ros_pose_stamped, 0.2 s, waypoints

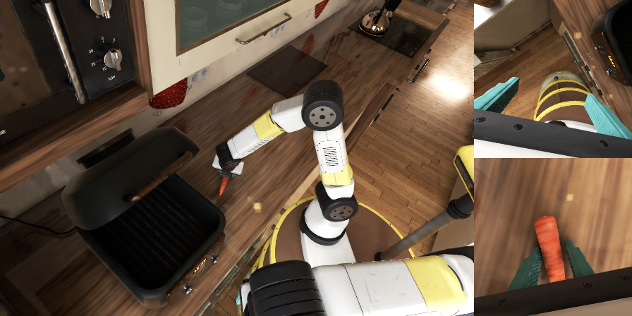R 421 -383 18, -13 -37 -92, -94 34 0, 41. L 485 247 413, 0 0 -100, 0 -100 0, 110. Camera 594 305 1005, -17 -60 -78, -98 10 14
right_pose: {position: {x: 0.4210, y: -0.3835, z: 0.0184}, orientation: {x: 0.562, y: -0.803, z: 0.115, w: 0.162}}
right_gripper: {position: 0.0412}
left_pose: {position: {x: 0.4852, y: 0.2465, z: 0.4129}, orientation: {x: -1.000, y: 0.000, z: 0.001, w: 0.000}}
left_gripper: {position: 0.1100}

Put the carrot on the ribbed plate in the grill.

right_pose: {position: {x: 0.4210, y: -0.3834, z: 0.0189}, orientation: {x: 0.562, y: -0.803, z: 0.114, w: 0.163}}
right_gripper: {position: 0.0216}
left_pose: {position: {x: 0.4851, y: 0.2465, z: 0.4129}, orientation: {x: -1.000, y: 0.000, z: 0.001, w: 0.000}}
